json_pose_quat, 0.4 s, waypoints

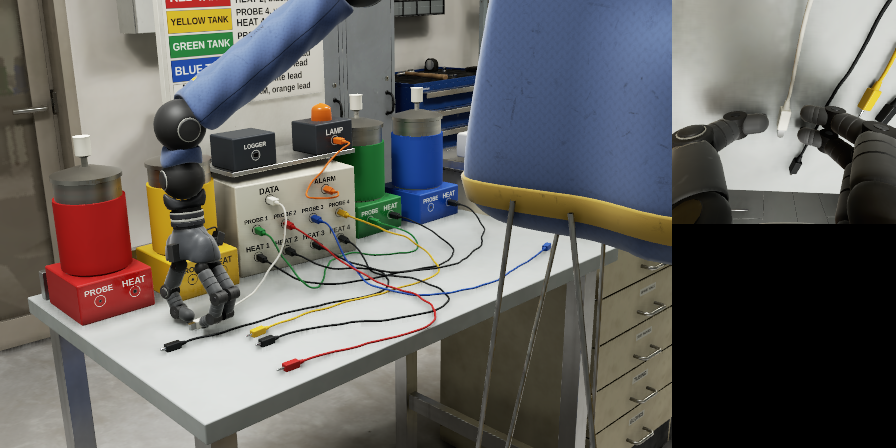R 766 57 10, -13 6 -99, -99 -8 13, 36, tips 0 -30 159, 15 28 161, -15 28 161. Base. Camera -270 896 575, 62 -73 -28, -77 -64 -3
{"arm": {"position": [0.766, 0.057, 0.010], "rotation": [0.023, 0.730, -0.679, -0.071], "gripper": 0.036, "thumb": [0.000, -0.030, 0.159], "index": [0.015, 0.028, 0.161], "middle": [-0.015, 0.028, 0.161]}, "base": [0.000, 0.000, 0.000]}

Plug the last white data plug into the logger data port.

{"arm": {"position": [0.771, 0.057, 0.011], "gripper": 0.035}}
